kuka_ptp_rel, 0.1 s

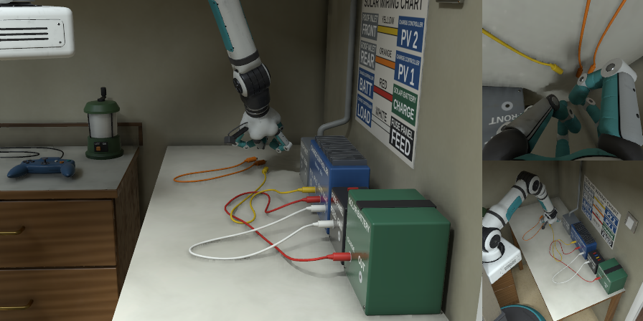R joints -10 70 86 -75 -21 44, 700 195 70, 40 41 -82, 58 58 57, 41, tips 0 28 100, 26 -8 108, 17 23 147, -16 23 147, -25 -8 109. Torso joints 880. Base. Camera -28 -1052 456, 45 85 -28, 89 -46 0

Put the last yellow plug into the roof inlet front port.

PTP_REL {A1 -0.21, A2 0.39, A3 -1.10, A4 -3.14, A5 -0.14, A6 2.62}
GRIP(40.8)
